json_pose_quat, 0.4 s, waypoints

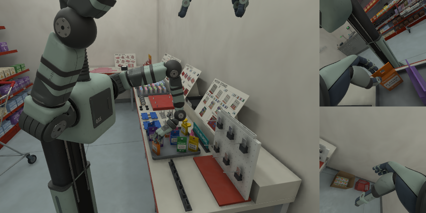R 526 -211 1554, 0 0 -100, 100 0 0, 81, tips 13 -10 103, 18 89 104, 3 89 105, -11 90 102. L 267 304 921, -27 2 -96, 60 78 -15, 17, tips 13 -25 104, 20 -54 105, 6 -54 105, -9 -34 55. Base. Camera 545 -596 1523, -26 89 -38, 96 28 0
{"right": {"position": [0.526, -0.211, 1.554], "rotation": [0.000, -0.707, -0.707, 0.001], "gripper": 0.081, "thumb": [0.013, -0.010, 0.103], "index": [0.018, 0.089, 0.104], "middle": [0.003, 0.089, 0.105], "ring": [-0.011, 0.090, 0.102]}, "left": {"position": [0.267, 0.304, 0.921], "rotation": [0.132, -0.327, -0.935, 0.034], "gripper": 0.017, "thumb": [0.013, -0.025, 0.104], "index": [0.020, -0.054, 0.105], "middle": [0.006, -0.054, 0.105], "ring": [-0.009, -0.034, 0.055]}, "base": [0.000, 0.000, 0.000]}

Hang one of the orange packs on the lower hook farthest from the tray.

{"right": {"rotation": [0.000, -0.707, -0.707, 0.000]}, "left": {"gripper": 0.010, "thumb": [0.013, -0.028, 0.104], "index": [0.020, -0.049, 0.105], "middle": [0.006, -0.050, 0.105]}}
